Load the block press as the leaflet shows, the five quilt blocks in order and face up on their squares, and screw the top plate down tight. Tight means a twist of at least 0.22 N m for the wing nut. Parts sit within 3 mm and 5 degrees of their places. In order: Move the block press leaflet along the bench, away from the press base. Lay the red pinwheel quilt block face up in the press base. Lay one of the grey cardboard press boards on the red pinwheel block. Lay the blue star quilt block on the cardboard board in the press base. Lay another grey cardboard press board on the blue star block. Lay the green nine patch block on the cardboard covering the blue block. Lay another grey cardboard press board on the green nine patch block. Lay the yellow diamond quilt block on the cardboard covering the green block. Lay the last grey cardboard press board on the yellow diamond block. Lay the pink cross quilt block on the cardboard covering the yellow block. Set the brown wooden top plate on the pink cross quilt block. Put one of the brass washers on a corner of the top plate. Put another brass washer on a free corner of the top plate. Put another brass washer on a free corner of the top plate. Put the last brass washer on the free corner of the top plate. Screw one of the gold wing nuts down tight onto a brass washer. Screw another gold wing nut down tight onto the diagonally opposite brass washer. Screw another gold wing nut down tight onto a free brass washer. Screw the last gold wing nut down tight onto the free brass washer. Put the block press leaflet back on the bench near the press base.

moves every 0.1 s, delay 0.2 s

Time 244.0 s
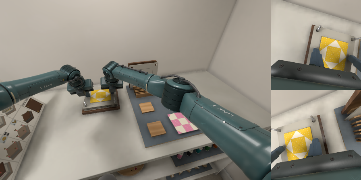C537 R463610387485590540598508519000e527555315 L429611379499591542598492520000e401547287 E488538

R508475495499506501500 L492481491502498500500
R511470493499509502500 L489480489503498500500
R515465493498512503500 L487478487504498501500
R518461494498515504500e519481506 L486478484505498501500
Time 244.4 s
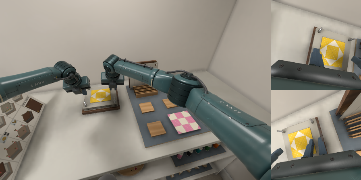C537 R466601385486590540599510512016e532553317 L426604376498589545597492522000e396543285 E488538

R518463494497516504500 L485480483505498501500
R518469495496516504500 L486485484505498501500
R520478496495516504500 L487490486505498501500
R522484498495517505500 L488492487506499501500
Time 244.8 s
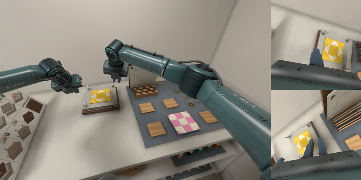C537 R474586382490591540598515490016e541546320 L420596369495586551597491524000e387539277 E488538

R522487499495516505500 L489494487505499501500
R521488500494515505500 L489496487505499501500
R522489501494516505500 L490497488505500502500
R523490502494517505500 L491498489505500502500
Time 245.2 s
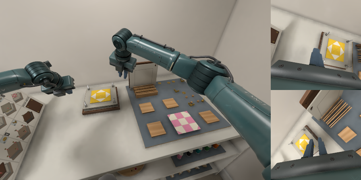C537 R483579381492593535592521466016e547544320 L415592363493581558596491525000e379538269 E488538

R524492503494517504500 L493498491
R525495503494517503500 L494498493502500500500
R525497504494517503500e510495500 L497499497502500500500
R524499505494517503500 L499500499
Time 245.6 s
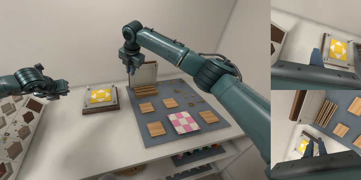C537 R493575382494596529578523442016e552543320 L411591359491577563596491525000e375538263 E488538

R524500506494517503500
R525501506494517503500
R524499506495516502500
R524500506495516502500
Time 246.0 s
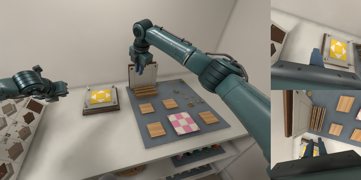C537 R503576383495598521560520422016e555543320 L411592358491576564596491525000e374539262 E488538

R522500506495515502500
R519500506496513502500
R513500504497509501500
R508499502498506501500
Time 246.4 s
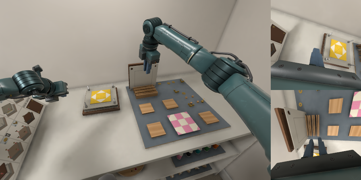C537 R513576386496599515540515409016e558542320 L411592358491576564596491525000e374539262 E488538

R503499501
R502500501500501500500
hold
R500500500
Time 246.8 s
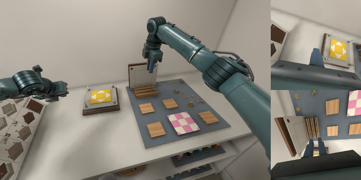C537 R516576387496599513532513406016e558541320 L411592358491576564596491525000e374539262 E488538

hold
R501500500 L501500501 B500500501
R503500500500501500500 L502500502 B500499502
R504500499 L504500503500501500500 B500499504
R506500499500501500500 L505500503 B500499506
R508500499500501500500 L506500504500502500500 B500498508
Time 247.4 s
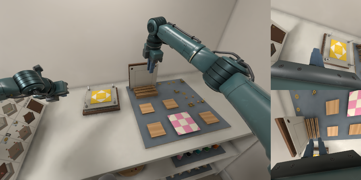C537 R517576387496599513532513406016e559542320 L411592359491576564596491525000e374539262 E488538

R510500498500502500500 L507500506500502500500 B500498510
R511500498500503500500 L510500507500502500500 B499498511
R512500498500503500500 L511500507500503500500 B499498513
R514500497500503500500 L511499508500503500500 B500497515
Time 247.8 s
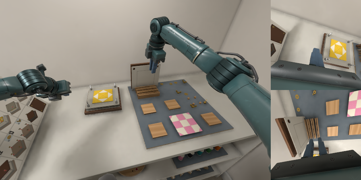C537 R520576386496599513530513406016e562542320 L414592361492576564597491522000e375539264 E488538

R516501497500503500500 L512499509500503500500 B500497516
R517501497500503500500 L515500510500503500500 B500496517
R518499496500504500500 L515500509500504500500 B499496518
R518499495500504500500 L517500510500504500500 B499496520
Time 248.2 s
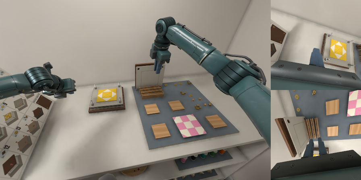C537 R526576385497599513526513404016e567544319 L419592364495576564598491518000e378539268 E488538

R520501494499504500500 L517500510500504500500 B500496521
R520501494499504500500 L518500510500505500500 B500496521
R521500495500504500500 L519500511500505500500e512498512 B500496522
R522499493500505500500 L520500511500504500500 B499496523
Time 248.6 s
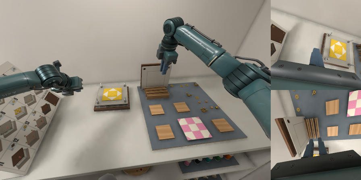C537 R534576383498599513520513403016e574545317 L426592368499577564599491513000e382540273 E488538

R522500492500505500500 L521499510501504500500 B499495524
R523501492500505500500e520500491 L521500510500505500500 B499495524
R523500492500505500500 L522500510500505500500 B500495524
R523500491500505500500 L522500510500505500500 B500495525
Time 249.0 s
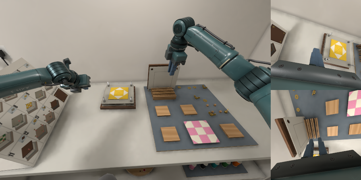C537 R543576380499599513513513402016e582547314 L434592373503576564599491506000e388539278 E488538

R522501491499505500500 L522501509500505500500 B500495525
R522499491499505500500 L522499509500505500500 B499495525
R521500490500505500500 L522500508500505500500 B499495524
R521500489500505500500 L522500507501505500500 B499496523
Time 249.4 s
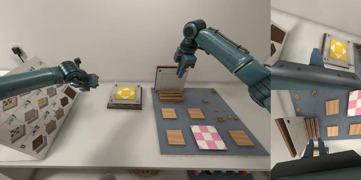C537 R553577376500599513506513401016e590548310 L444593377508577564600491498000e394541283 E488538

R521500490500504500500 L522500507501505500500 B500496523
R520500490500504500500 L520500507500504500500 B500496523
R519500490500504500500 L520500506500504500500 B500495522
R518500490500504500500 L520500506500504500500 B499495521
